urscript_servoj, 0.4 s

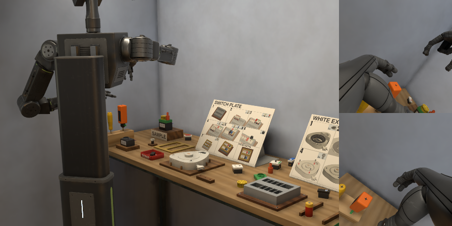R joints 80 12 -77 70 74 -60 6, 614 68 387, 0 0 -100, 62 78 0, 66, tips 12 0 104, 20 79 105, 5 79 105, -8 34 55, -18 33 50. L joints -3 36 -36 126 -41 -44 145, 483 118 311, 69 -68 -25, -72 -69 -7, 74, tips 12 4 104, 20 -82 106, 5 -82 105, -8 -34 55, -18 -33 50. Torso joints 940. Base. Camera -1701 -816 669, 95 26 -20, 26 -97 -3
servoj([1.4046, 0.2058, -1.3383, 1.2249, 1.2898, -1.0544, 0.0962]) # right
rq_move(46) # right
set_thumb([0.012, 0.000, 0.104]) # right
set_index([0.020, 0.079, 0.105]) # right
set_middle([0.005, 0.079, 0.105]) # right
set_ring([-0.008, 0.034, 0.055]) # right
set_little([-0.018, 0.033, 0.050]) # right
servoj([-0.0586, 0.6290, -0.6280, 2.1919, -0.7115, -0.7621, 2.5335]) # left
rq_move(22) # left
set_thumb([0.012, 0.004, 0.104]) # left
set_index([0.020, -0.082, 0.106]) # left
set_middle([0.005, -0.082, 0.105]) # left
set_ring([-0.008, -0.034, 0.055]) # left
set_little([-0.018, -0.033, 0.050]) # left
set_torso([0.940])
set_base([0.000, 0.000, 0.0000])

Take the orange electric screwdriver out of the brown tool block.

servoj([1.4034, 0.2207, -1.3369, 1.2474, 1.2877, -1.0544, 0.1040]) # right
set_index([0.020, 0.078, 0.105]) # right
servoj([-0.0604, 0.6227, -0.6333, 2.1976, -0.7188, -0.7697, 2.5276]) # left
set_little([-0.017, -0.033, 0.050]) # left
set_base([0.025, 0.016, 0.0476])
